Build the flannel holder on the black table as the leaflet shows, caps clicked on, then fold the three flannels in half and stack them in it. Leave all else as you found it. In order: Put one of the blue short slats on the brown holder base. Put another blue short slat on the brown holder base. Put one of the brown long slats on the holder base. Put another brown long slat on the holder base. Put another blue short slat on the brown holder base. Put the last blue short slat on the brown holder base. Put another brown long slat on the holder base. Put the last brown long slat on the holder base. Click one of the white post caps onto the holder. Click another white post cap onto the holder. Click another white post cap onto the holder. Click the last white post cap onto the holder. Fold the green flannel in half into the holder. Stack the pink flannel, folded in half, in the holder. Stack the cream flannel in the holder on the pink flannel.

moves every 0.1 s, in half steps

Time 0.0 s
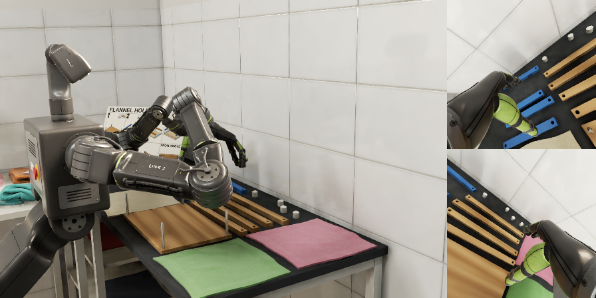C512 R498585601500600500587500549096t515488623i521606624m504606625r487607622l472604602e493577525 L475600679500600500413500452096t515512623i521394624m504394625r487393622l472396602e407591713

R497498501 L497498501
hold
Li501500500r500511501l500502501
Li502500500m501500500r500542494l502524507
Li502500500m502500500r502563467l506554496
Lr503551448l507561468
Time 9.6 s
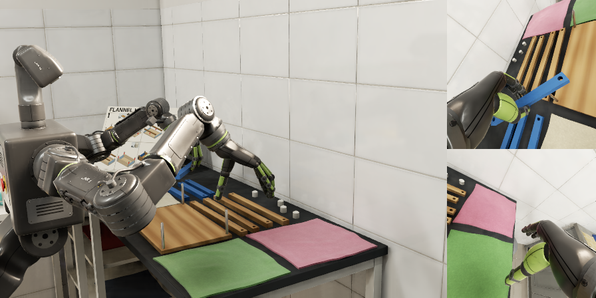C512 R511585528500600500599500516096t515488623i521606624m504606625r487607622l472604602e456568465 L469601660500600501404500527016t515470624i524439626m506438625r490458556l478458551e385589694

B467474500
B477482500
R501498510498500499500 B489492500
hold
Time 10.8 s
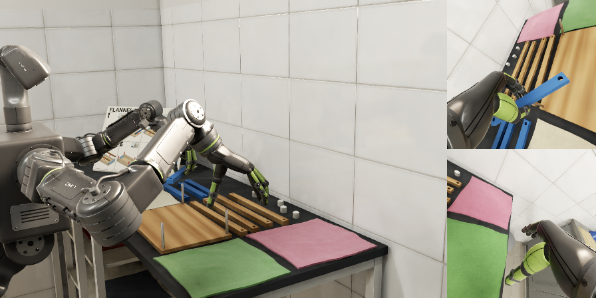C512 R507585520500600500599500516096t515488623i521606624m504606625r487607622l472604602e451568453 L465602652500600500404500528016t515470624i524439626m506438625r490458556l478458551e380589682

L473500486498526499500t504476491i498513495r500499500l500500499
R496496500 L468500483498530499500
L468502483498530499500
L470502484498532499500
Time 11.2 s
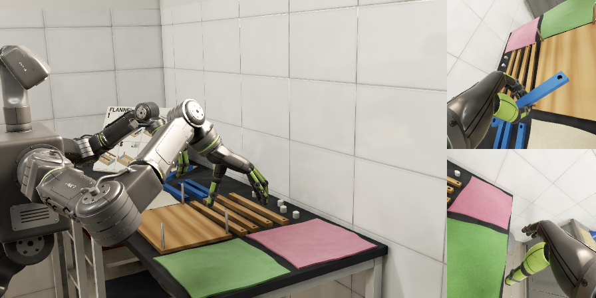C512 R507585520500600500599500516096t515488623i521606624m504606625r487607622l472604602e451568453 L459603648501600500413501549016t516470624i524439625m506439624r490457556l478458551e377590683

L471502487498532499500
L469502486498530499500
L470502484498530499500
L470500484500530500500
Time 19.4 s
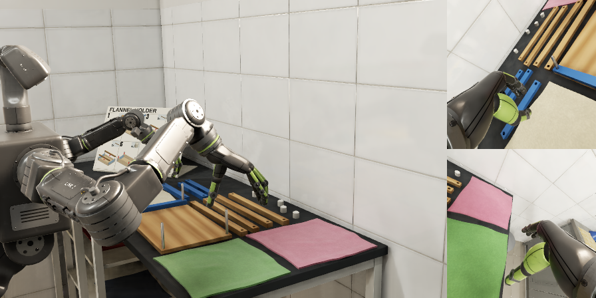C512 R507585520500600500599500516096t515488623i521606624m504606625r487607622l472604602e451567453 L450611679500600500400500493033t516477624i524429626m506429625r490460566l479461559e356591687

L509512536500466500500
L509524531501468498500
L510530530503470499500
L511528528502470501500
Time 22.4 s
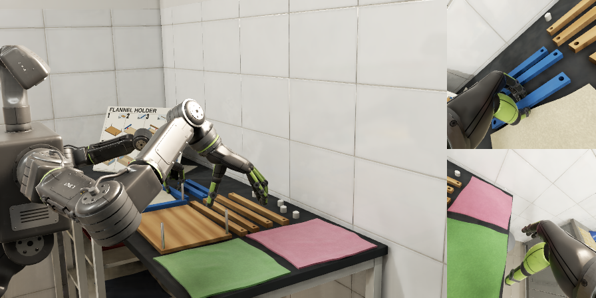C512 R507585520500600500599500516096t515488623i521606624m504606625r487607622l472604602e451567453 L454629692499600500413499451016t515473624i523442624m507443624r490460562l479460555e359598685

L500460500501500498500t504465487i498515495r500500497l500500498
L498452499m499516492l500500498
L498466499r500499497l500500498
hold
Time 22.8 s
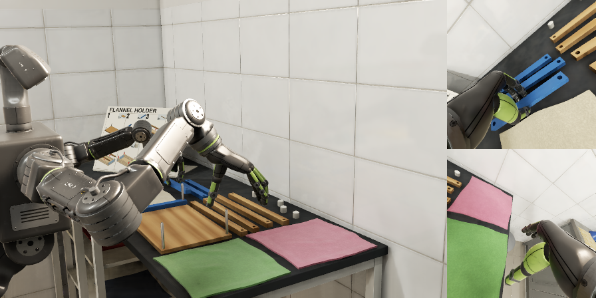C512 R507585520500600500599500516096t515488623i521606624m504606625r487607622l472604602e451567453 L454622692500600500413500451016t516473624i523441625m503443625r490460559l479460553e360596685

hold
Lt503466486i497516493r499499499l500499499
L499500502498502499500
L506518506499510495500
L510538511497516489500r500499499l500499499
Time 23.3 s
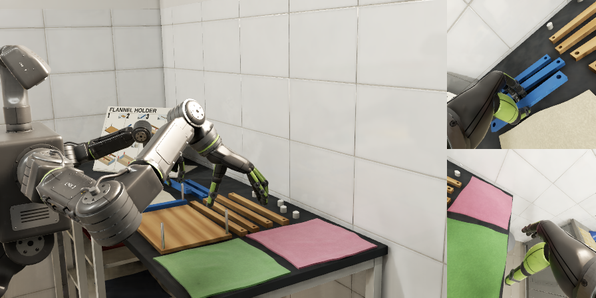C512 R507585520500600500599500516096t515488623i521606624m504606625r487607622l472604602e451567453 L455623692501600500411501454016t516473624i522441625m503443625r490458557l478459552e359596685

L504538509498512492500
L500526504
L499512502
hold
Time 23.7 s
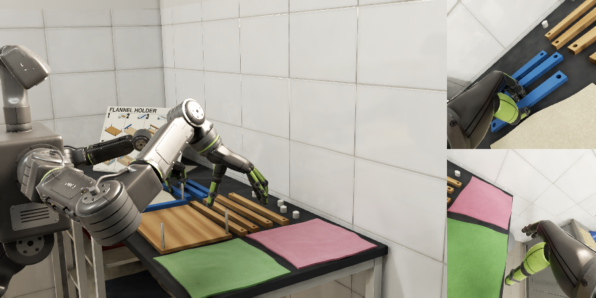C512 R507585520500600500599500516096t515488623i521606624m504606625r487607622l472604602e451567453 L456630694505600499409504458016t516473624i522441625m503443625r490458556l478458551e357599685

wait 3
Lt502474491i499512495m502513493
Lt500491498i500504499m501504499
Lt500501500i500499500m500499500
Lt500503500i500497500m499497500
Lt500505500i499495500m499495500
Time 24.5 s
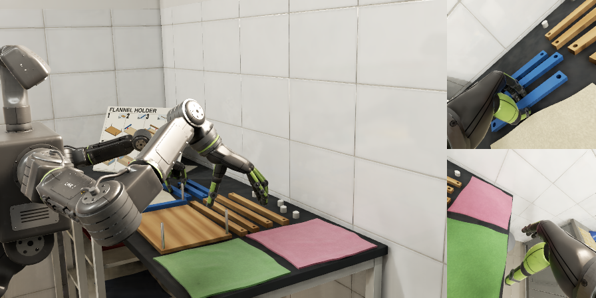C512 R507585520500600500599500516096t515488623i521606624m504606625r487607622l472604602e451567453 L456630694505600499409504458020t516475624i522439625m503441625r490458556l478458551e357599685

L498500499t500506500i500491500m500489500r500500503l500502504
Lt500502500i501492500m502490500r500501504l500501503
Li502496500m503494500r500500505l501502506
L498498499500498500500t499498500m502498500r500501504l500500503
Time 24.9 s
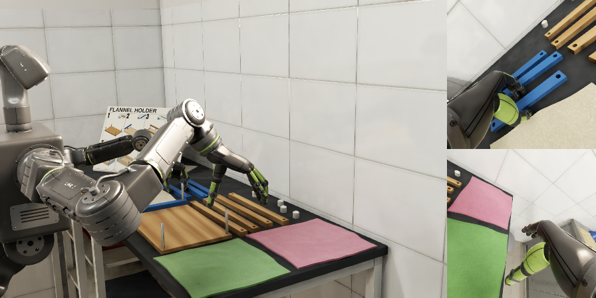C512 R507585520500600500599500516096t515488623i521606624m504606625r487607622l472604602e451567453 L456630694505600499409504458033t515478624i523430625m504431625r490458560l478460555e357599684

L496500495501492505500m501499500r500500503l500500503
L495502492504486509500m501499500r500500502l500500502
L496500495503488507500m501500500r500500502
Lt501501500
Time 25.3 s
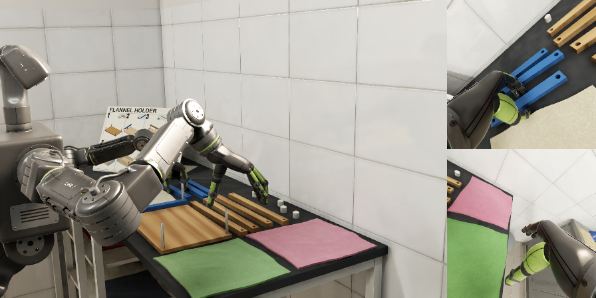C512 R507585520500600500599500516096t515488623i521606624m504606625r487607622l472604602e451567453 L455630693500600500412500452030t514475624i524430625m506430625r490459564l478460558e359599684

L498500499r500500502l501500501
Lt502501501r500501501
Lt501496501i500505500m500505500r500501501l501501501
Lr500501501
Lt501494500i500505500m500505500
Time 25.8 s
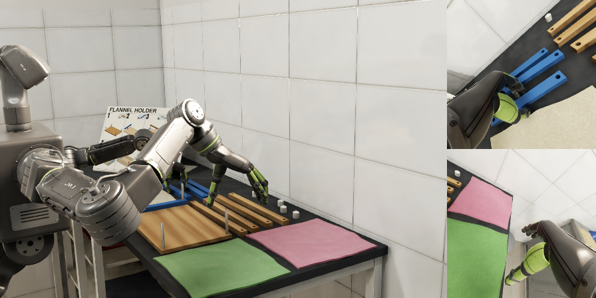C512 R507585520500600500599500516096t515488623i521606624m504606625r487607622l472604602e451567453 L455630693500600500413500451026t514474625i524434626m506434625r490460566l479461559e359599684

Lt501493499i500506500m500505500
Lt501492499i500506500m500505500
Li500504500m500505500
Lt501493498i499504499m500503499
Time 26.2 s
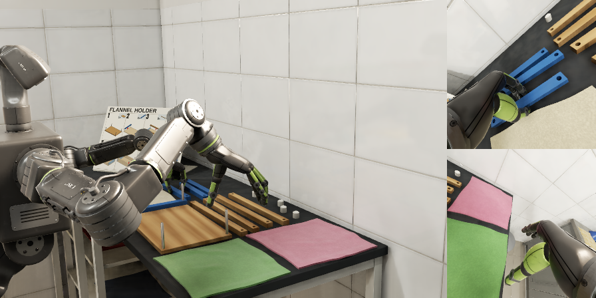C512 R507585520500600500599500516096t515488623i521606624m504606625r487607622l472604602e451567453 L455630693500600500413500451019t514472625i524438626m506438626r490460566l479461560e359599684

L499498502t502482495i498509497m500507497r500500498l500499498
L500484500t503473490i498513495m499511494r500500497l500500497e501488505
L498466499500502500500t503471490i498514495m499512494
L496446491500508500500r500500497l501500497
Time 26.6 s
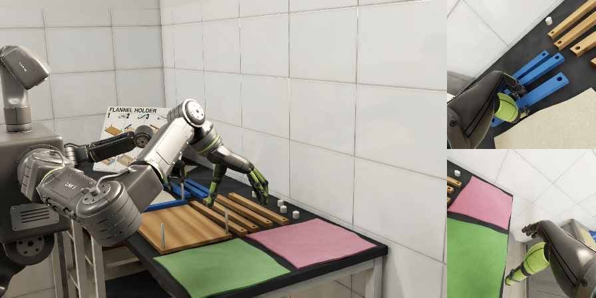C512 R507585520500600500599500516096t515488623i521606624m504606625r487607622l472604602e451568453 L455626692500600500412500453016t514470625i524439626m506439625r490460563l479461557e360597685

L497434482500514500500r500500497
L499430478500518500500l501499498
L499432478500518500500r500500497l500500498
L500432477500518500500
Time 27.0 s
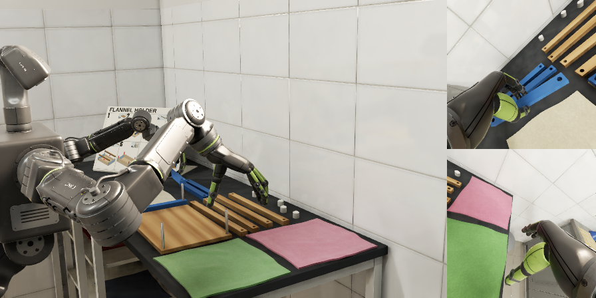C512 R507585520500600500599500516096t515488623i521606624m504606625r487607622l472604602e451568453 L455611688500600500407500464016t514470625i524439626m506439625r490460560l479460554e362592686

L502436473500520500500r500499497l500500498
L505456456500524500500
L507480439500530500500
L507492430500532500500r499499499l500499499
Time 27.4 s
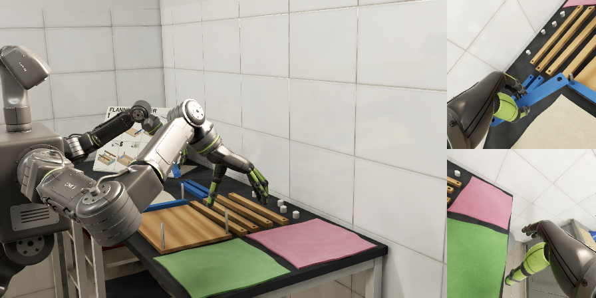C512 R507585520500600500599500516096t515488623i521606624m504606625r487607622l472604602e451568453 L457604677500600501401500483016t514470625i524439626m506439625r490459558l479460552e366590686

L509492426498532499500
L510492429498532499500
L508492428500532500500r500499499l500499499
L508492428500532500500
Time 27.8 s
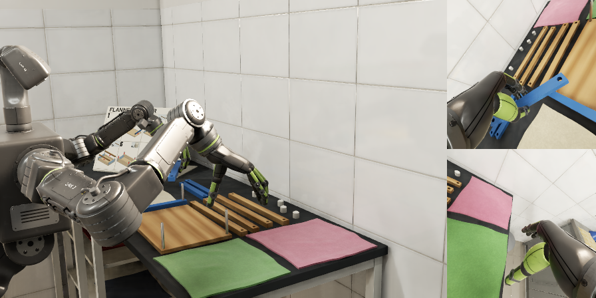C512 R507585520500600500599500516096t515488623i521606624m504606625r487607622l472604602e451568453 L460602661500600501400500507016t514470625i524439626m506439625r490458557l478459551e372591685

L509492431500532500500
L510494429500532500500
L508494428499532502500
L508494428498532499500
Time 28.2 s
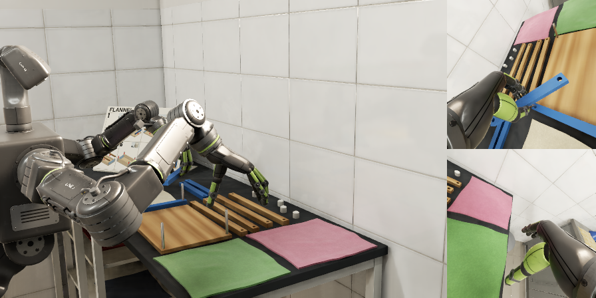C512 R507585520500600500599500516096t515488623i521606624m504606625r487607622l472604602e451568453 L463601646499600501405499531016t514470625i524439626m506439625r490458556l478459551e380591681

L508492428498532499500
L507492430500532500500
L507492430500532500500
L508494428498532499500
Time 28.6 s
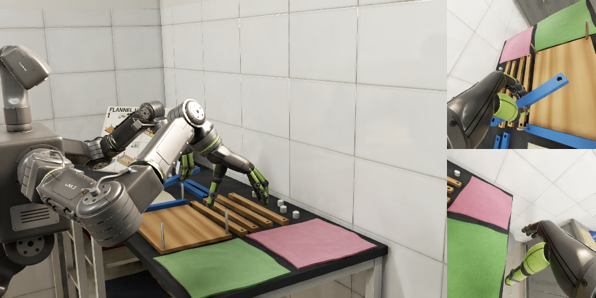C512 R507585520500600500599500516096t515488623i521606624m504606625r487607622l472604602e451568453 L465600630500600501415500553016t514470625i524439626m506439625r490458556l478459551e390591677

L510494429498532499500
L509492431500532500500
L509492431500532500500
L512498426498526499500
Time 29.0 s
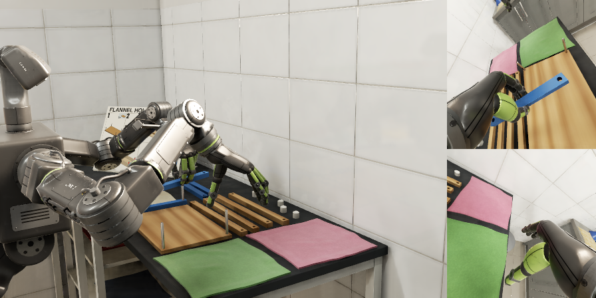C512 R507585520500600500599500516096t515488623i521606624m504606625r487607622l472604602e451568453 L468599614500600500431500572016t514470625i524439626m506439625r490458556l478459551e400590670

L515504420498518499500
L519506418498516499500
L519506418498516499500
L518504420498516499500e541490452
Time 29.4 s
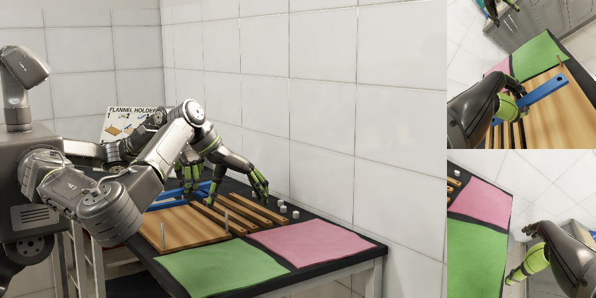C512 R507585519500600500599500516096t515488623i521606624m504606625r487607622l472604602e452568453 L473601596500600499440500580016t514470625i524439626m506439625r490458556l478459551e409590660

L518504420499516497500
L518504420499516497500
L516506419498516499500
L516506419498516499500t505472489i497515494m500512495r500499499e532488442
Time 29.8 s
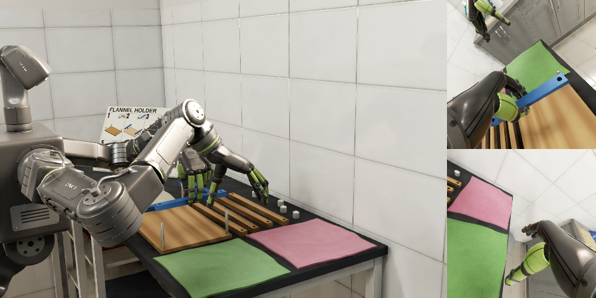C512 R507585520500600500599500516096t515488623i521606624m504606625r487607622l472604602e452568453 L478603578500600499451501587016t514470625i524439626m506439625r490458556l478459551e418588648

L515506425498514499500e528474454
L509510454499508497500e516476477
L501512487e504490498
L498508503498500499500e499496506
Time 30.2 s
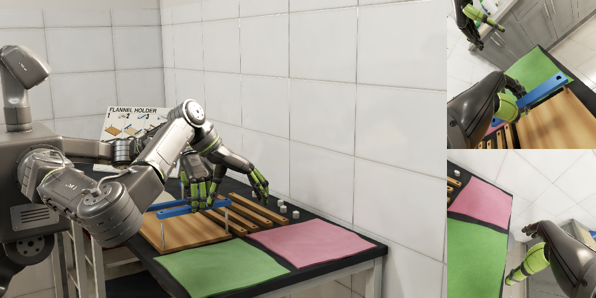C512 R507585519500600500599500516096t515488623i521606624m504606625r487607622l472604602e452567453 L480605570501600499455501590016t515470625i523439626m507439625r490457556l478459551e421584642

hold
hold
hold
hold
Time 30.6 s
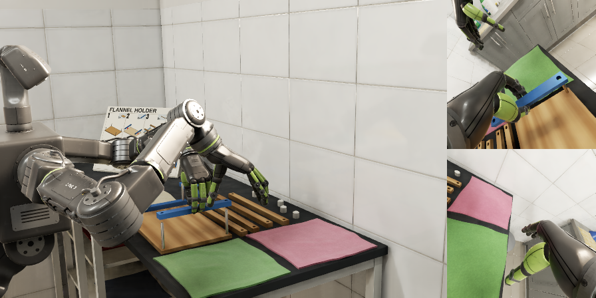C512 R507585520500600500599500516096t515488623i521606624m504606625r487607622l472604602e452568453 L480606570501600498455502590016t515470625i523439626m507439625r490457556l478459551e421584643

hold
hold
L495496501
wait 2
Lt503473490i498515495
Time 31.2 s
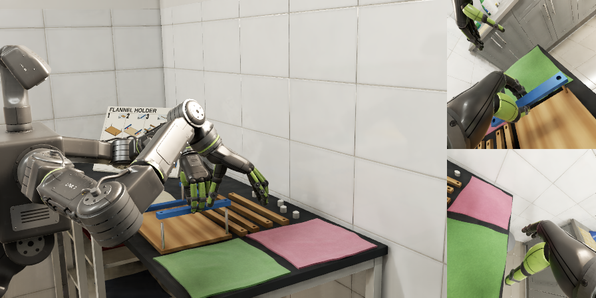C512 R507585520500600500599500516096t515488623i521606624m504606625r487607622l472604602e452568453 L480605570501600498455502590016t515470625i523439626m507439625r490457556l478459551e421584643

hold
L498502499
L498512499
L498518499e501496503
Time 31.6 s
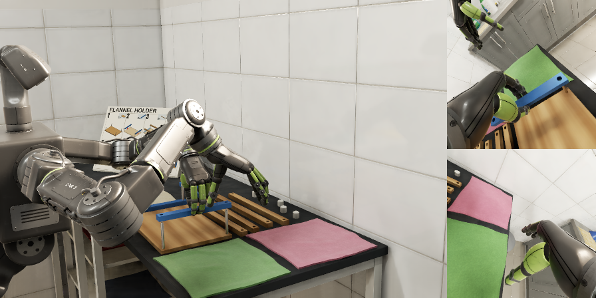C512 R507585520500600500599500516096t515488623i521606624m504606625r487607622l472604602e452568453 L480608570501600498455502590016t515470625i524439626m507438625r490457556l478459551e421585643

L498514499e501488505
L497508501
L497506501
L497508501
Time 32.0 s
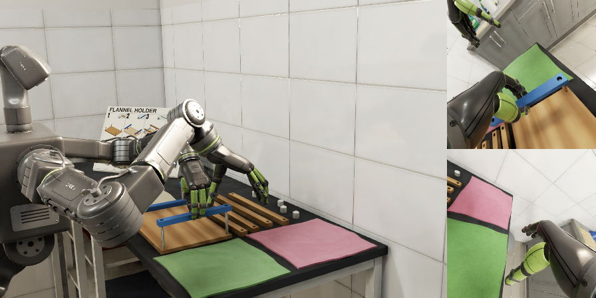C512 R507585520500600500599500516096t515488623i521606624m504606625r487607622l472604602e452568453 L480610570501600498455502589016t515470625i524438626m507439625r490457556l478459551e421584644

L497508501
L497506501
hold
hold
hold
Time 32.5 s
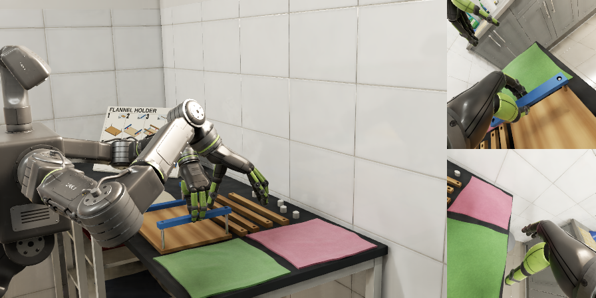C512 R507585520500600500599500516096t515488623i521606624m504606625r487607622l472604602e452568453 L480611570501600498455502589016t515470625i524438626m507439625r490457556l478459551e420585644

L497514501
L497532501
L497540501
L497538501
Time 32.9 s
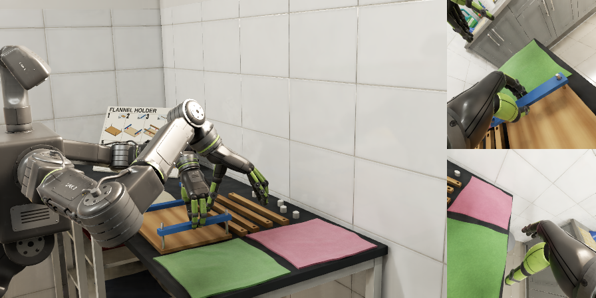C512 R507585520500600500599500516096t515488623i521606624m504606625r487607622l472604602e452568453 L480617570501600498455502590016t515470625i524438626m507439625r490457556l478459551e420588644

L497538501
L496536502
L497530501
L497518501
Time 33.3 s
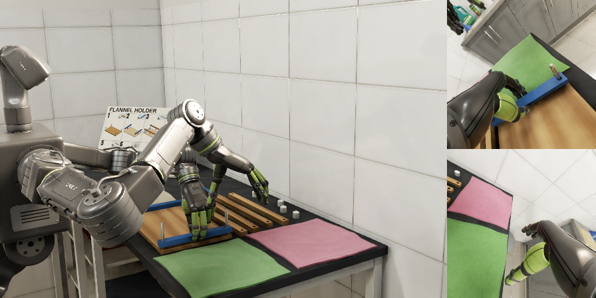C512 R507585520500600500599500516096t515488623i521606624m504606625r487607622l472604602e452568453 L480625570501600498455502589016t515470625i524439626m507439625r490457556l478459551e418593644

L497508501
hold
hold
Lt501486496i499508498m499506498
L499496502t500499500i500501500m500501500
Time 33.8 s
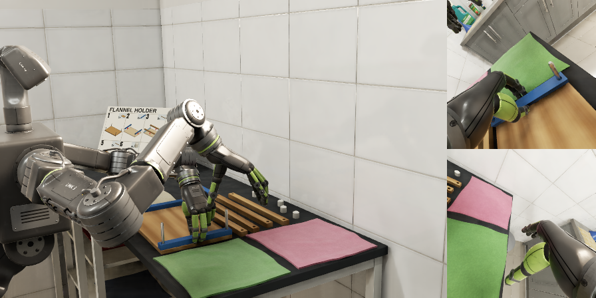C512 R507585520500600500599500516096t515488623i521606624m504606625r487607622l472604602e452568453 L480626570501600498455502589017t515470625i524438626m507438626r490457556l478459551e418594644

L499480502t500502500i500498500m500498500
L496460502t500504500i500496500m500496500
L492432509t500507499i500491499m500491499r500501502l500501501
L491420515m500493499r500503503l501503503e509452512
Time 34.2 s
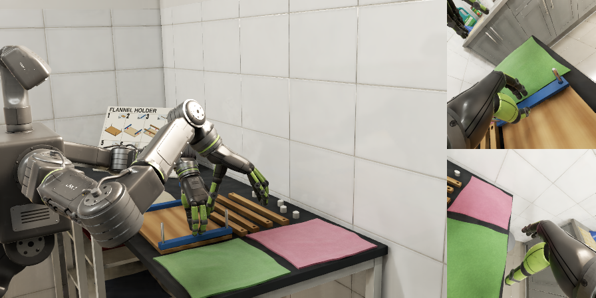C512 R507585520500600500599500516096t515488623i521606624m504606625r487607622l472604602e452568453 L480619571501600498455502590026t515474625i524434626m506434626r490457556l478459551e419590645

L493444512t500503500i499496500m500496500r500502506l501502505e506462509
L494480506502500501500t500499500r500501504e502488501
Li500501500m500501500
Lr500500502l500499503
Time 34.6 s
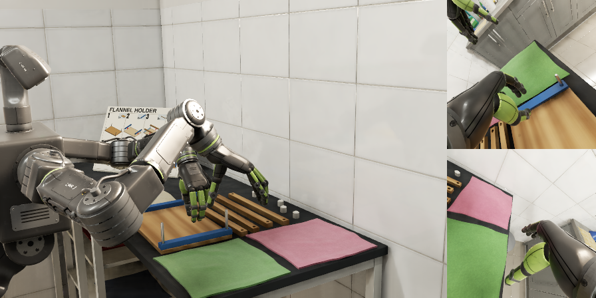C512 R507585520500600500599500516096t515488623i521606624m504606625r487607622l472604602e452568453 L479612572501600499455501589032t515477624i523429626m507430625r490459561l479461556e419585647

Ll500500504
Lr500500502l500500503
Lr500500502
Ri501500500r500492501l500499501 Lr500500502
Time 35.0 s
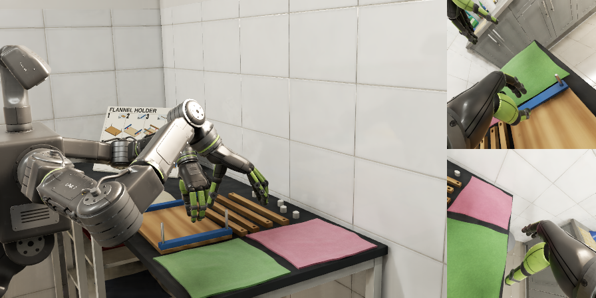C512 R507585520500600500599500516096t515488623i521606624m504606625r487606622l472604602e452568453 L479612572501600499455501589031t515476624i524430626m507430625r490460564l478461559e419585647

Ri502500500m501500500r500462496l502480507 Lr500500502
Ri502500500m502500500r502437471l505448498
Rr502447450l507438471 Lr500500501
Rr502474452l505459452
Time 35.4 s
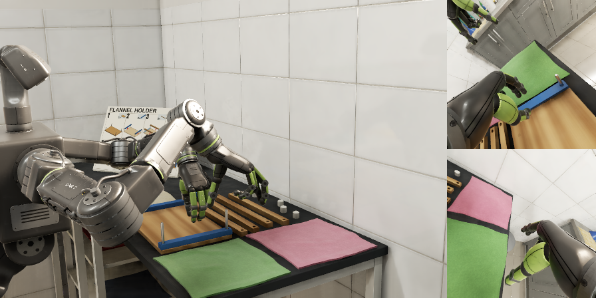C512 R507585520500600500599500516096t515488623i523606624m506606625r489541583l478542588e452568453 L479612572501600499455501589031t515476624i524430626m507430625r490460566l478461559e419585647

Rr501496473
Rl500500483
Rr500500497
R503498511500498500500t500511501i501485501m500488500r500500499l501501498 L497492517500494500500
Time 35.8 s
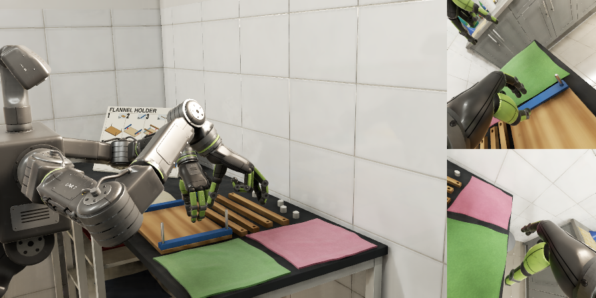C512 R507585520500600500599500516096t515488623i523605624m506606625r490540567l478538561e452568453 L479612572501600499455501589031t515476624i524430626m507430625r490460566l478461559e419585647

R512502531500496500500t500512501 L491482546500484500500
R517504545500496500500t500514501i500487500m500488500 L489474568500476500500
R520504552500496500500t500512500i500489500m500488500 L487474576500474500500
R520504552500494500500t500513500i500488500m500488500 L487476576500476500500
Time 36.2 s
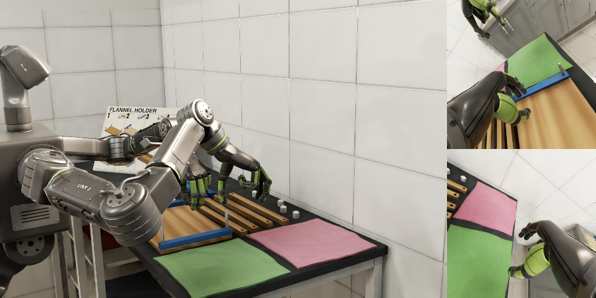C512 R512587529499600500598501520066t515506625i524585626m506588625r490540566l479539560e459571460 L477607587501600499440501580031t515476624i524430626m507430625r490460566l478461559e414584656

R520506547501494498500t500512500i500488500m500488500 L488476574502476501500
R520506545499494497500t500511500i500489500m500488500 L488474570502474501500
R519504546498494499500t500510500i500495500m500489500 L487472572502474501500
R519504549500494500500t500508500i500495500m500495500 L486472573500476500500
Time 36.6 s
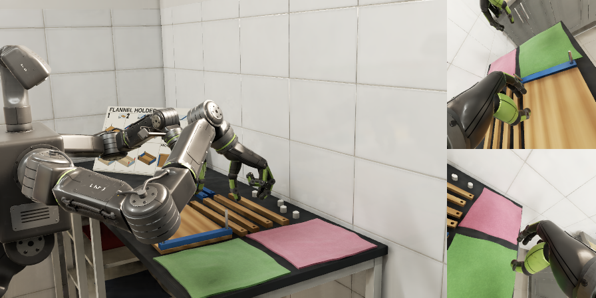C512 R516588539499600500597501524039t515519625i524573626m506574625r490540566l479539560e467573468 L474602603501600500426500567031t515476624i524430626m507430625r490460566l478461559e406582666

R519504549501494498500t500503500i500498500m501496500 L488474574500476500500e465482539
R519504549501494498500t500499500m500499500 L489484577502472501500
R519504549500496500500t500504499i500497499m500496499r500500499l500500499 L492494584502470501500
R520504547500496500500t500501500i500499500m500499500r500500499 L495500586500468500500
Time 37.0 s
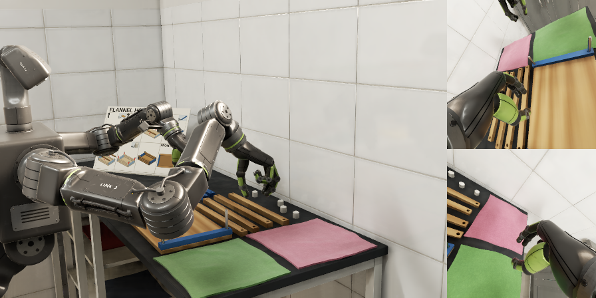C512 R521590550499600500596501528033t515522624i524570625m506571625r490540566l479539560e473575478 L472599620500600500414500550031t515476624i524430626m507430625r490460566l478461559e398580674

R520504547501494498500t500501500r500501500 L496504588500466500500
R520504547501494498500i500501500r500500501 L496504588500466500500
R519502549501494498500i500501500 L496504588500468500500
R514506558500494500500 L497504590500468500500
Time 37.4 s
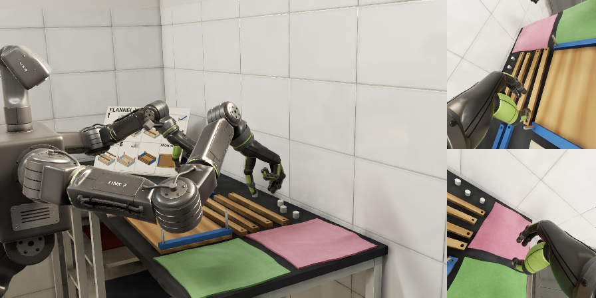C512 R526591561500600500595500532034t515522624i524571625m506571625r490540566l479539559e477576487 L472601639500600500404500527031t515476624i524430626m507430625r490460566l478461559e388580680

R505516573500494500500 L497504590500466500500
R501524584 L496502591500466500500
R499524586501496498500 L495504590502468501500e470494515
R498522585501494498500 L496504588502468501500e470490515
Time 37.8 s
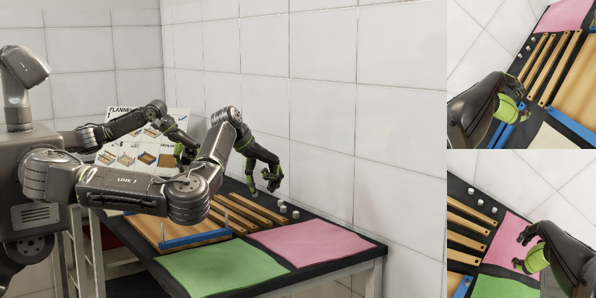C512 R526596579499600500593500536034t515522624i524571625m506571625r490540566l479539559e481578501 L471602659499600500400499502031t515476624i524430626m507430625r490460566l478461559e380580684

R497524582499494497500 L497502587501466498500
R499524583501494498500 L496502588501466498500
R501522584500494500500 L497502587500468500500
R502524585500494500500 L497502587500468500500
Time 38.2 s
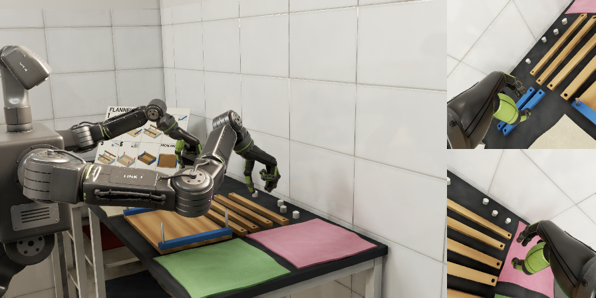C512 R526602598499600499592501540034t515522624i524571625m506571625r490540566l479539559e482579516 L470603678500600499403500477031t515476624i524430626m507430625r490460566l478461559e376579686

R502524585501494498500 L497502590502466501500
R502522583501496498500 L497502587502466501500
R499522583501496498500 L499502583501466498500
R499522583501494498500 L498500564501474498500
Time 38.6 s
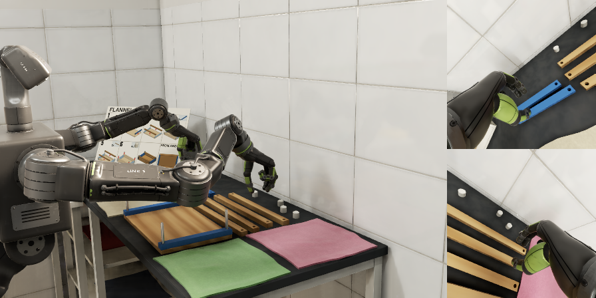C512 R526608616500600499590501544034t515522624i524571625m506571625r490540566l479539559e481578533 L470604697500600499411500454031t515476624i524430626m507430625r490460566l478461559e375578687

R502522583501494498500 L499498529
R503522581501494498500
R500524582503494499500
R498530569 L498498496
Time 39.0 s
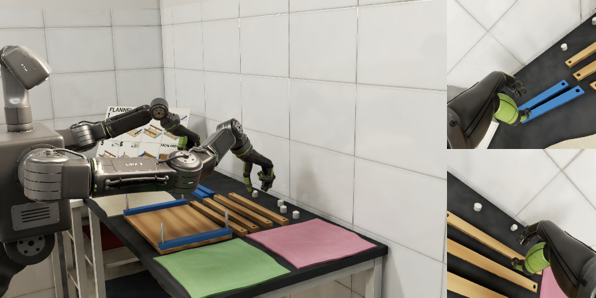C512 R527613635499600500588501548034t515522624i524571625m506571625r490540566l479539559e474576551 L470604699500600500413500452031t515476624i524430626m507430625r490460566l478461559e375578687

R492542549
R492540525
R496520507
R498502499
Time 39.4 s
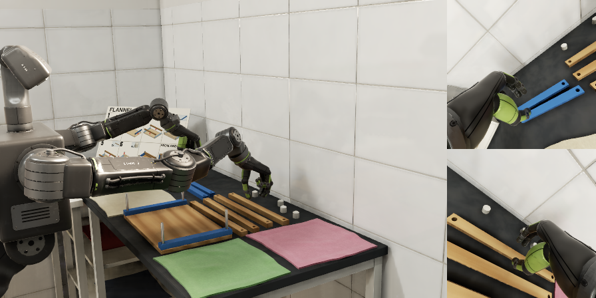C512 R526620640500600500588500548034t515522624i524571625m506571625r490540566l479539559e470578559 L469604699500600500413500452031t515476624i524430626m507430625r490460566l478461559e375578687

R498498496500500500500
hold
hold
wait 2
R500498493 L501498494
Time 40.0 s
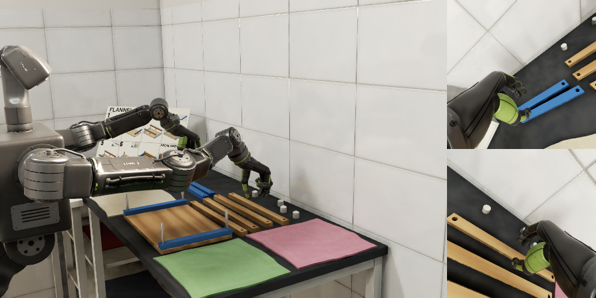C512 R525620640500600500588500548034t515522624i524571625m506571625r490540566l479539559e470578559 L469604699500600500413500452031t515476624i524430626m507430625r490460566l478461559e375578687

hold
hold
L499496497
R499496497
